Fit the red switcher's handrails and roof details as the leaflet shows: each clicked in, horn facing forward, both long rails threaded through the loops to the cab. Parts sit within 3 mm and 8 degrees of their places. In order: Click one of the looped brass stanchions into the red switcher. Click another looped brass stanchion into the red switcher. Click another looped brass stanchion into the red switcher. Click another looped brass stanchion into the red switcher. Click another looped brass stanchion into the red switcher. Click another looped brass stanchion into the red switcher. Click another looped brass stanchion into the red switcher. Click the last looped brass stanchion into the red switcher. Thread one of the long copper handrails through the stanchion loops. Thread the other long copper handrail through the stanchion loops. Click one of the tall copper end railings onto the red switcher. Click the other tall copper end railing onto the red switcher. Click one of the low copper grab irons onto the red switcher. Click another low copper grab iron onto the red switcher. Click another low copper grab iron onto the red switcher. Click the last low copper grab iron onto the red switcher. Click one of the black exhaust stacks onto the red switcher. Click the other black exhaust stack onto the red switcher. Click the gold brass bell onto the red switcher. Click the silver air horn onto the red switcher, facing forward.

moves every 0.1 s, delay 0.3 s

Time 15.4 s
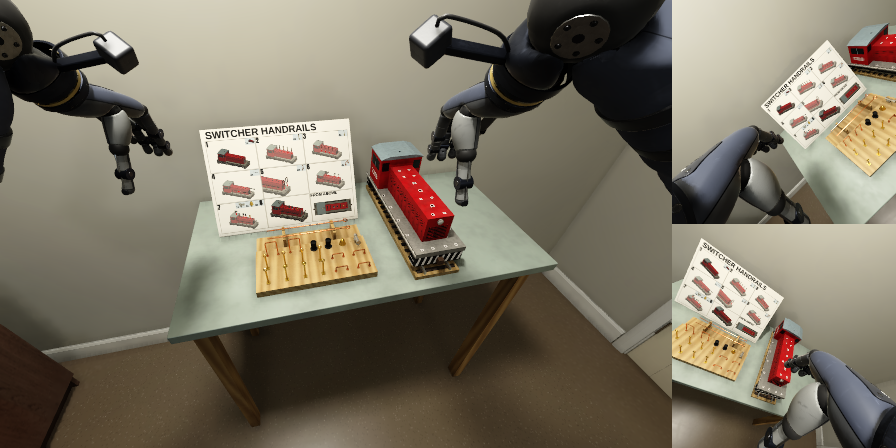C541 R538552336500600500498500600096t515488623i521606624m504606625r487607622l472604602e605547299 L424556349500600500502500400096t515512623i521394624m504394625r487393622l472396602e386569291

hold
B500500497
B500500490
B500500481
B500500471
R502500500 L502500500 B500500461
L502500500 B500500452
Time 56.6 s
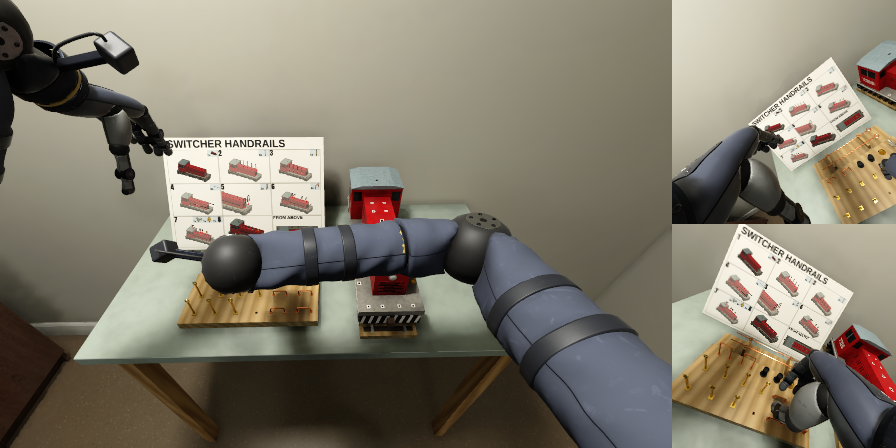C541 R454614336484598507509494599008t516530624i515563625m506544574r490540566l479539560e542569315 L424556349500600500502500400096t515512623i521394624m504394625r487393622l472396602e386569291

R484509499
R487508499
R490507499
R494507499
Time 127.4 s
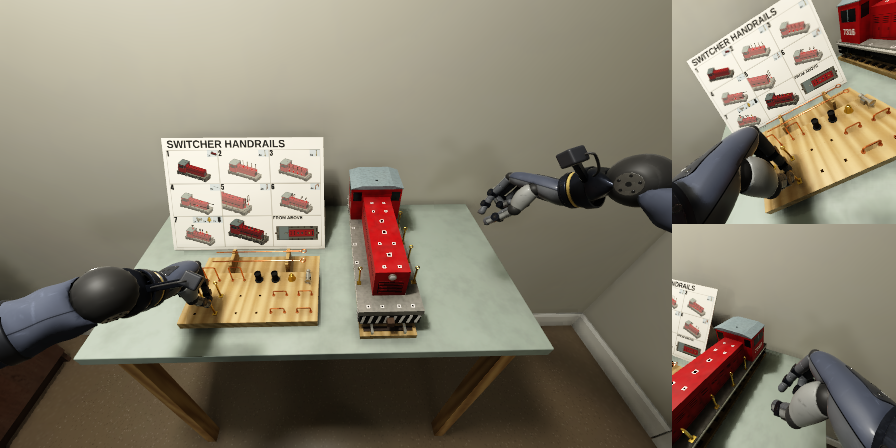C541 R576591362450586507498491600004t515532625i516560625m506543574r490540566l479539559e632561261 L432625335517598507509505401000t515461624i517449626m507456567r490459560l479460554e364573254

L500493499
L501490500
L501489500
L500489500
L499489500
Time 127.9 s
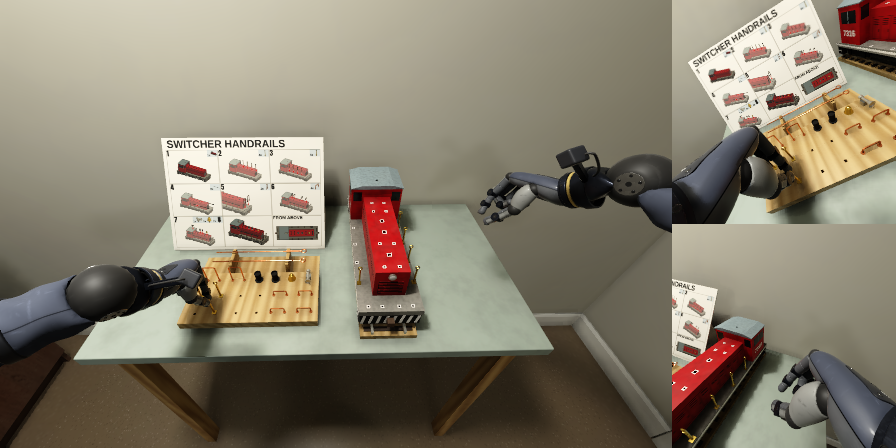C541 R576591362450586507498491600004t515532625i516560625m506543574r490540566l479539559e632561261 L432622335517598507509505401000t515461624i517449626m507456567r490459559l478460554e364572254

L500486500
L500483500
L500480500
L501479500
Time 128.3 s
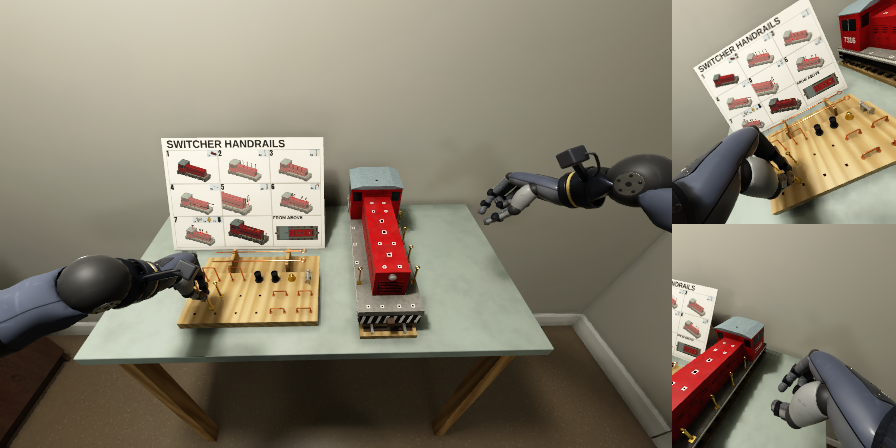C541 R576591362450586507498491600004t515532625i516560625m506543574r490540566l479539559e632561261 L432618335517598507509505401000t515461624i517449626m507456567r490459559l478460554e364571254

L508481502
L516484504e506501518
L523488506
L527490508
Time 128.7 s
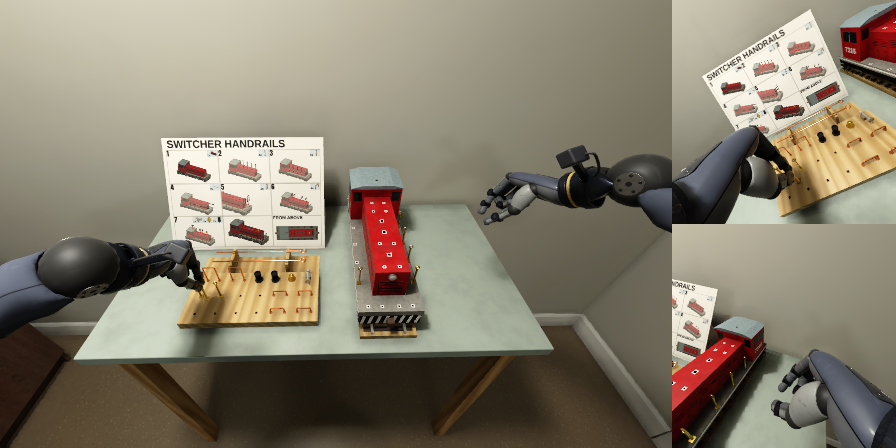C541 R576591362450586507498491600004t515532625i516560625m506543574r490540566l479539559e633561261 L434609335517598507509505401000t515461624i517449626m507456567r490459559l478460554e364569256

L529491509
L531490509
L532490510
L533492511
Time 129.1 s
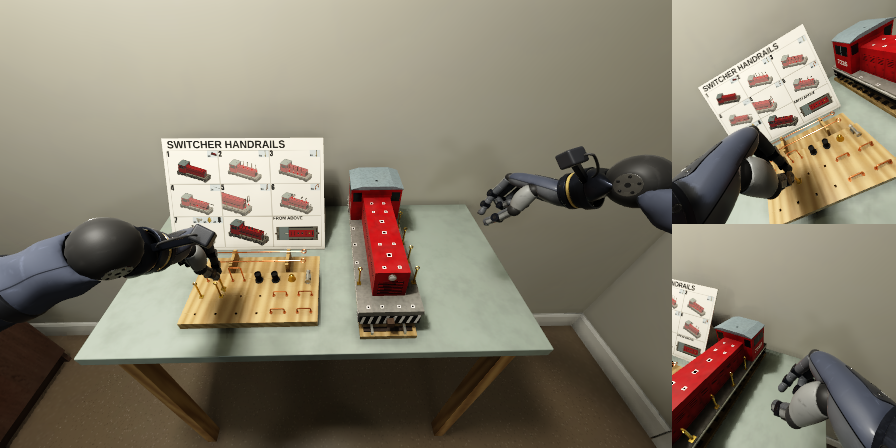C541 R576591362450586507498491600004t515532625i516560625m506543574r490540566l479539559e632561261 L446604339517598507509505401000t515461624i517449626m507456567r490459559l478460554e370573268

L535494511e526504535
L535494512t502493498i501505498r500499499l500500499e528502534
L535494512e530502531
L535494512e531501528
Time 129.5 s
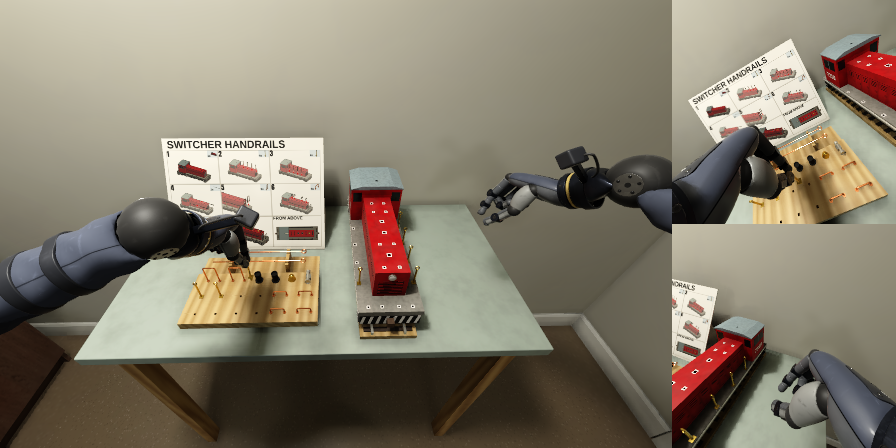C541 R576591362450586507498491600004t515532625i516560625m506543574r490540566l479539559e632561261 L459601343517598507509505401000t515461624i517449626m507456567r490459559l478460554e380575283

L535495512i500503499e532500526
L535495512e532499525
L535496511
L534497510
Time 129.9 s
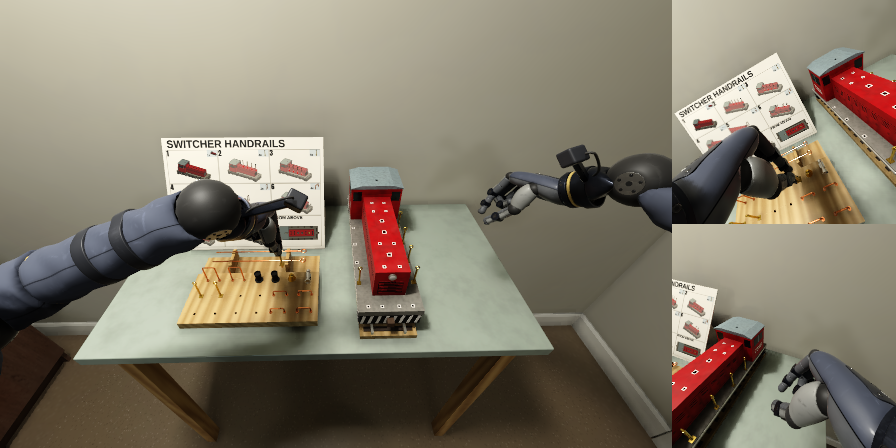C541 R576591362450586507498491600004t515532625i516560625m506543574r490540566l479539559e632561261 L474599348517598506509505400000t515462625i517451625m507456567r490458559l478460553e394576296

L534498509
L533499509
L532499509
L530500508
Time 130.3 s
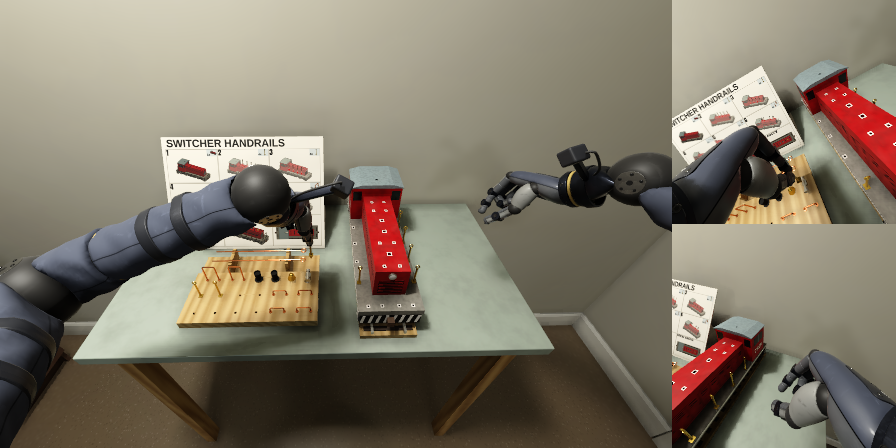C541 R576590362450586507498491600004t515532625i516560625m506543574r490540566l479539559e632561261 L489597353517598506509505400000t515462625i517450625m507456567r490458559l478460553e408575304

L528500507e526495509
L526500506
L523500506
L519503505
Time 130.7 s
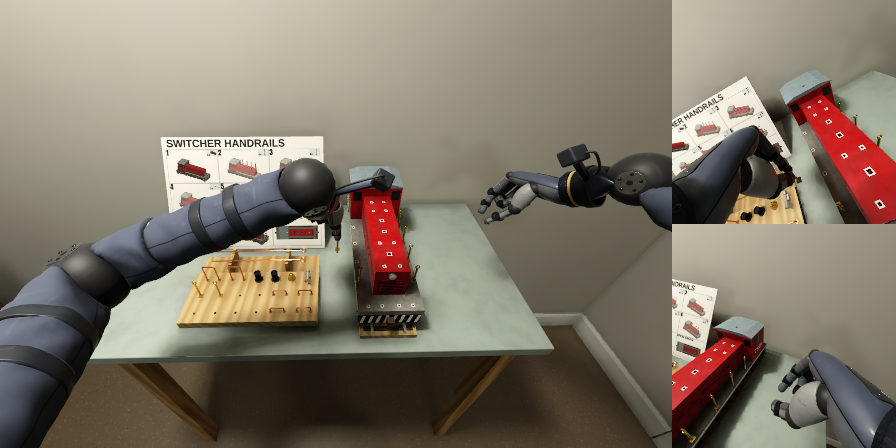C541 R576591362450586507498491600004t515532625i516560625m506543574r490540566l479539559e632561261 L502597356517598506509505400000t515462625i517450625m507456567r490458559l478460553e420574309

L511508503
L503514501
L499515500
L498513500
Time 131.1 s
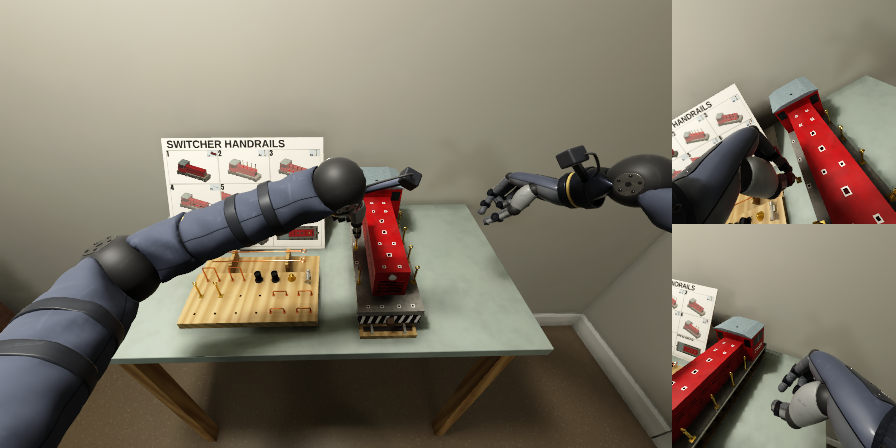C541 R576591362450586507498491600004t515532625i516560625m506543574r490540566l479539559e632561261 L510600358517598506509505401000t515462625i517450625m507456567r490458559l478460553e428575311

L499511500
L500509499
L500506499
L500504500
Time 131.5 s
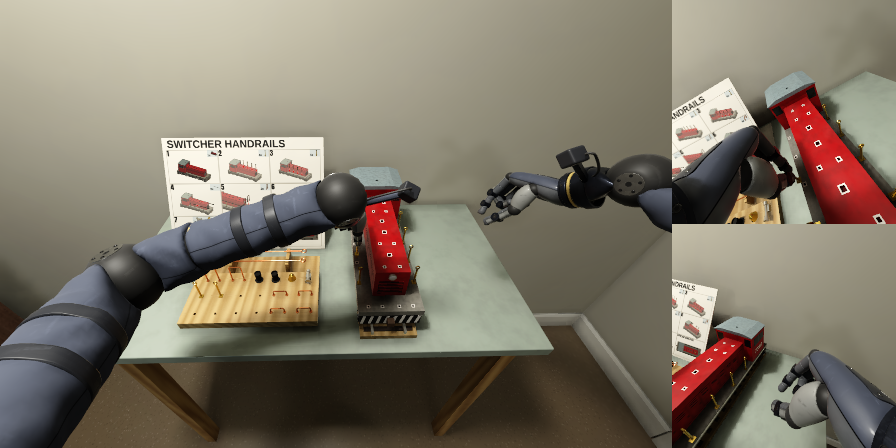C541 R576591362450586507498491600004t515532625i516560625m506543574r490540566l479539559e632561261 L510605358517598507509505401000t515462625i517450625m507456567r490458559l478460553e427578310

hold
L500501500
hold
hold
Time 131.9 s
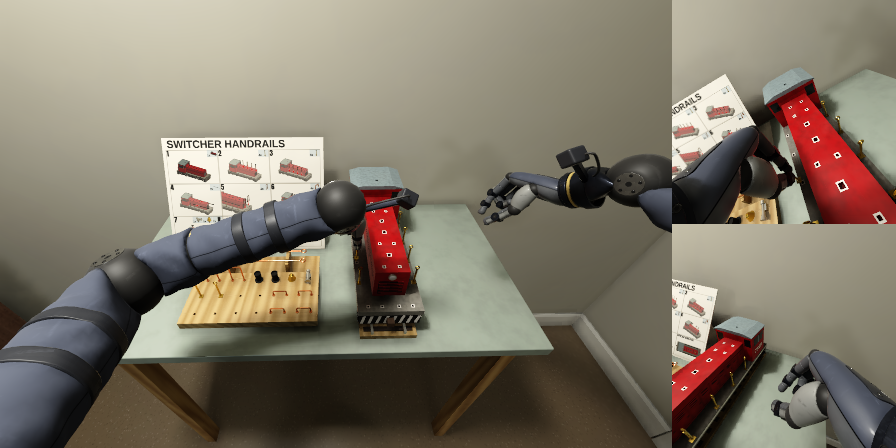C541 R576591362450586507498491600004t515532625i516560625m506543574r490540566l479539559e632561261 L510607358517598507509505401000t515462625i517450625m507456567r490458559l478460553e427579310

L500500500
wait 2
L500501500500498500500
L501502500500497500500
L501503499
hold
L499502500
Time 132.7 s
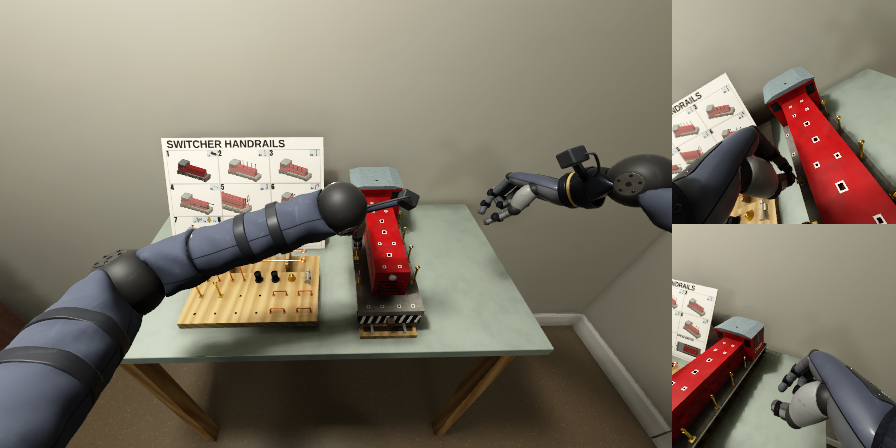C541 R576591362450586507498491600004t515532625i516560625m506543574r490540566l479539559e632561261 L510608358517598507511505401000t515461625i517450625m507456567r490458559l478460553e428580310

L499503501
L500503500
L500502500
L500502500
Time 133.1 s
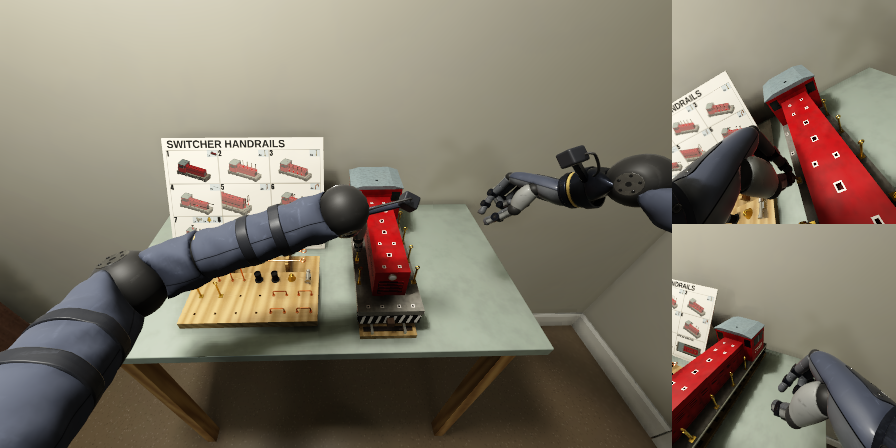C541 R576591362450586507498491600004t515532625i516560625m506543574r490540566l479539559e632561261 L510609358517598507511505401000t515461625i517450625m507456567r490458559l478460553e428580309

hold
hold
hold
L500501500
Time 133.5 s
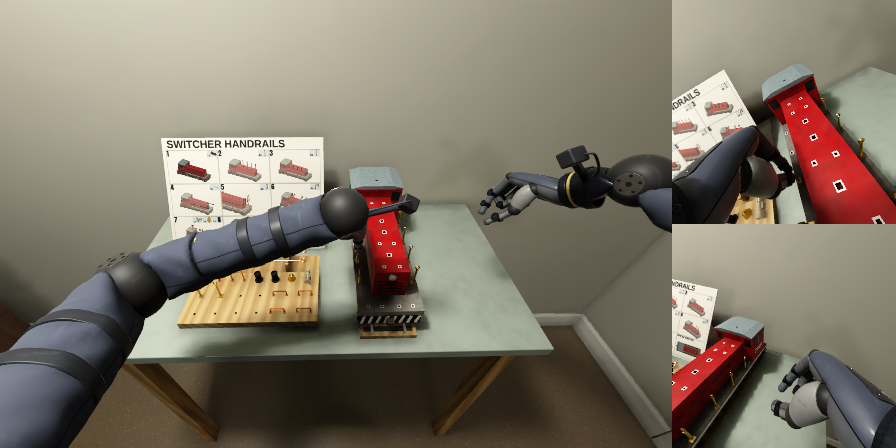C541 R576591362450586507498491600004t515532625i516560625m506543574r490540566l479539559e632561261 L510610359517598507511505401000t515461625i517450625m507456567r490458559l478460553e428581309

L500502500
L500503500
L499503500
L499502500e499498501
L500503501e499498501
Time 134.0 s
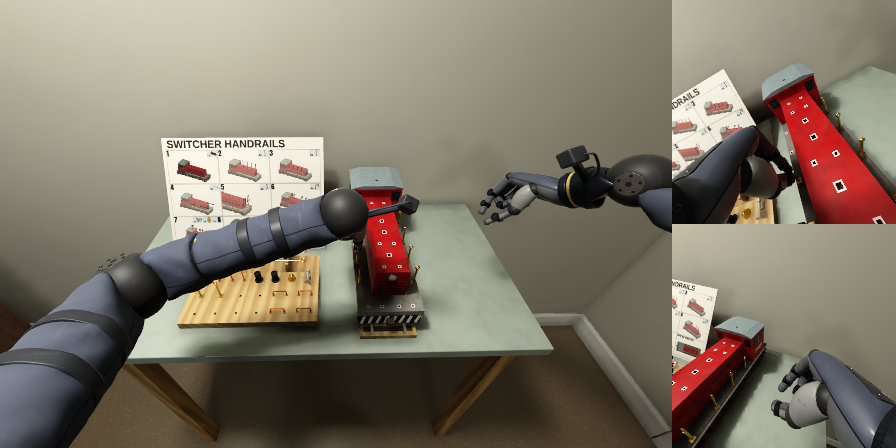C541 R576591362450586507498491600004t515532625i516560625m506543574r490540566l479539559e632561261 L510610359517598507511505401000t515461625i517450625m507456567r490458559l478460553e428581309

L500504501
hold
L499504500
L499505501
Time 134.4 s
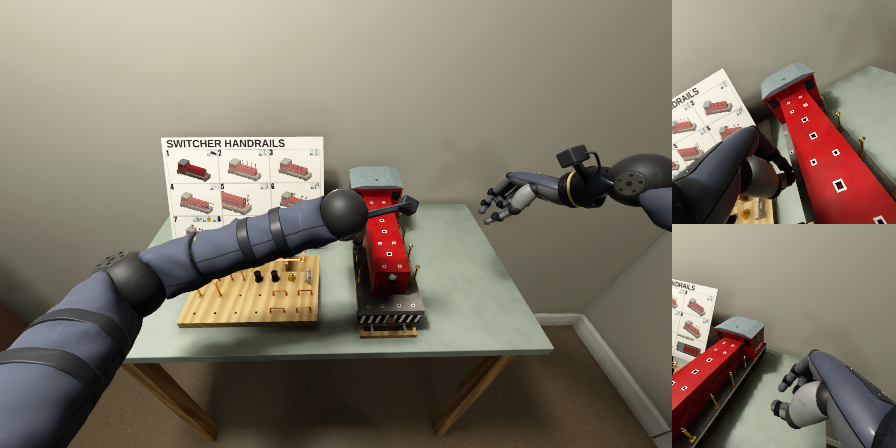C541 R576590362450586507498491600004t515532625i516560625m506543574r490540566l479539559e632561261 L510610359517598507511505401000t516461625i517450625m507456567r490458559l478460553e428580310

hold
hold
L500503500
L500502500
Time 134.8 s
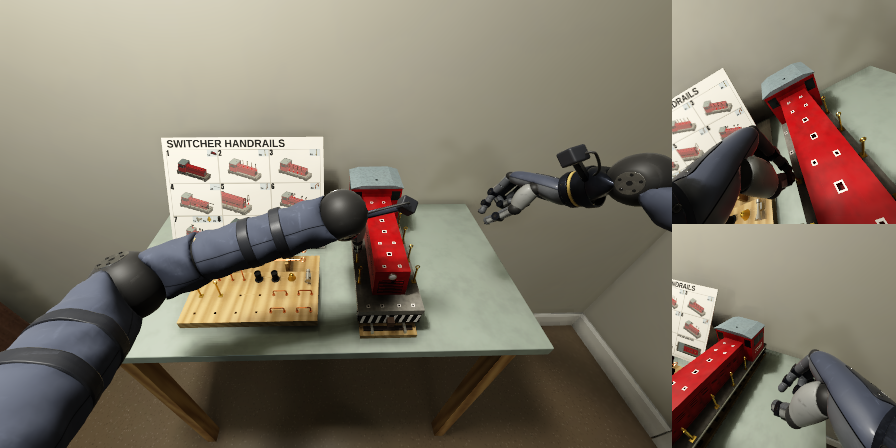C541 R576590362450586507498491600004t515532625i516560625m506543574r490540566l479539559e632561261 L510611359517598507511506401000t516461625i517449625m507456567r490458559l478460553e428580310

L500500500
L500499500
L500499500
hold
hold
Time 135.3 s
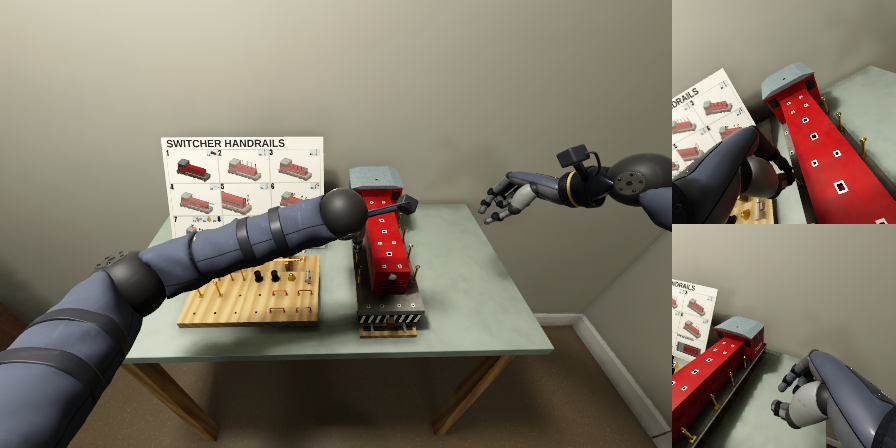C541 R576590362450586507498491600004t515532625i516560625m506543574r490540566l479539559e632561261 L510610359517598507511505401000t516460624i517450625m507456567r490458559l478460553e428580309

L500498500
hold
L500498501t500492498
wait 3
L499500500t500496499i500501500
L499501500t501500500i500499500
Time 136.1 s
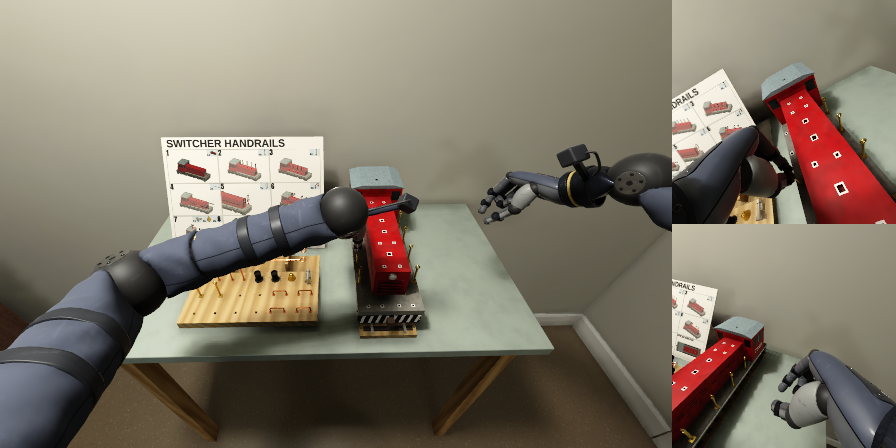C541 R576590362450586507498491600004t515532625i516560625m506543574r490540566l479539559e632561261 L510610359517598507511505401000t515461625i517450625m507456567r490458559l478460553e428580310

Lt500501500
Lt500503500i500498501
L500497500t500504500i500496501
L500492499t500507499i499491500m500500502r500500502l500500502
L501485499t500508499i499490500m500500505r500500503l500500503
L500481499t500504500i499493500m500500506r500500504l500500503
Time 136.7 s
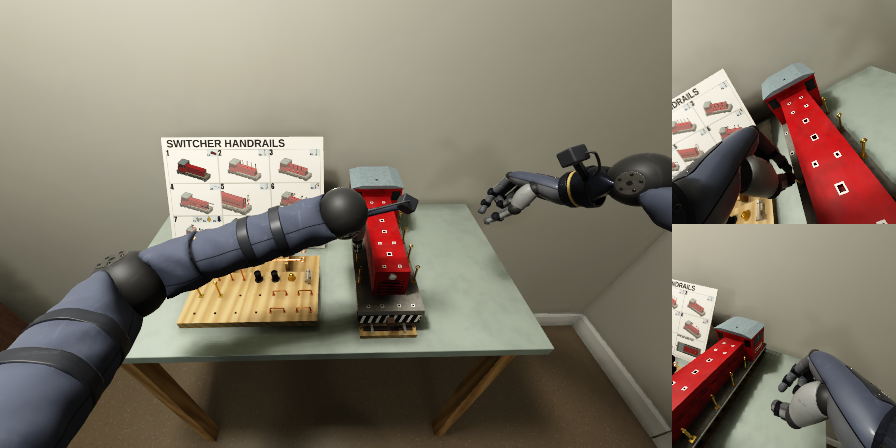C541 R576590362450586507498491600004t515532625i516560625m506543574r490540566l479539559e632561261 L510610359517598507511505401000t515464625i517447626m507456567r490458559l478460553e428580310

L500487500t500501500
L500495500t500498500r500500502l500500502
Lm500500502r500500502
hold
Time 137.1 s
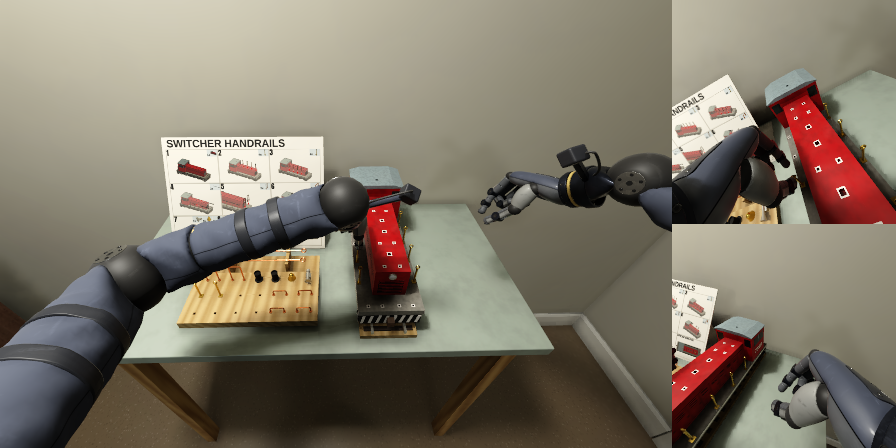C541 R576590362450586507498491600004t515532625i516560625m506543574r490540566l479539559e632561261 L510604359517598507511505401008t515470625i516438626m507456572r490459562l478460556e428577311

L499500499r500501502l501501502
L494500498r500501502
L488500498
L483499497
L480499495e481498496
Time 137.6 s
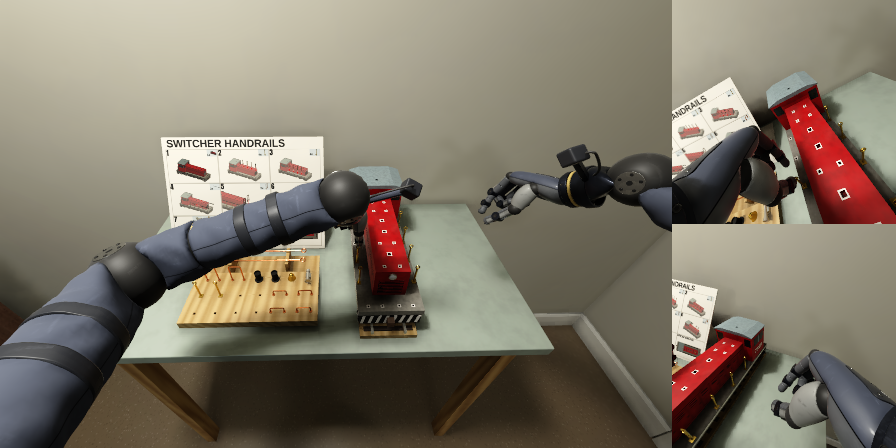C541 R576591362450586507498491600004t515532625i516560625m506543574r490540566l479539559e632561261 L509603359517598507511505401006t515469624i516438626m507456574r490459565l479461559e427577310

L477499494
L474499495
L471502495
L469504495499500500500
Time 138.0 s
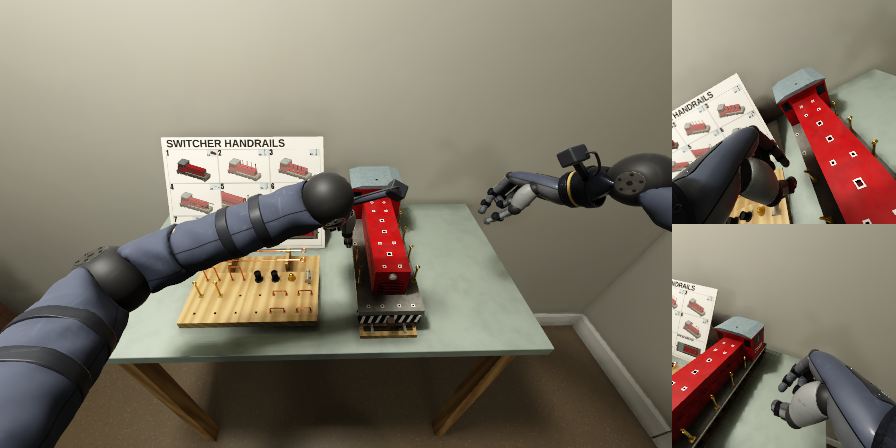C541 R576590362450586507498491600004t515532625i516560625m506543574r490540566l479539559e632561261 L502603357517598507511505401006t515469624i516438626m507456574r490460566l479461559e419577308

L467506495
L465507495e468500483
L464507494499500500500
L463507493
